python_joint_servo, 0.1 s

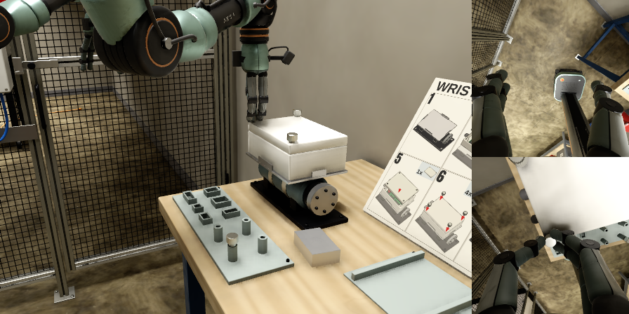R joints 22 -3 85 -3 -108 137, 531 -222 178, -1 -1 -100, -73 -68 1, 8, tips 0 -16 145, 12 7 146, -12 11 147. L joints 28 9 87 9 -115 90, 547 297 242, 0 0 -100, 0 -100 0, 126, tips 0 75 145, 12 -74 147, -12 -74 147. Torso joints 932. Base. Camera -179 -666 384, 77 54 -34, 57 -82 -1
right.servo_j([0.391, -0.047, 1.480, -0.054, -1.877, 2.396])
right.gripper.move(0.008)
right.move_thumb(0.000, -0.016, 0.145)
right.move_index(0.012, 0.007, 0.146)
right.move_middle(-0.012, 0.011, 0.147)
left.servo_j([0.491, 0.165, 1.524, 0.162, -2.013, 1.562])
left.gripper.move(0.126)
left.move_thumb(0.000, 0.075, 0.145)
left.move_index(0.012, -0.074, 0.147)
left.move_middle(-0.012, -0.074, 0.147)
torso.move(0.932)
base.move(0.000, 0.000, 0.000)

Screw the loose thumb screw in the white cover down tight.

right.servo_j([0.387, -0.049, 1.486, -0.057, -1.872, 2.440])
right.gripper.move(0.000)
right.move_thumb(0.000, 0.006, 0.134)
right.move_index(0.012, -0.005, 0.140)
right.move_middle(-0.012, -0.011, 0.136)
left.servo_j([0.492, 0.165, 1.524, 0.162, -2.013, 1.562])
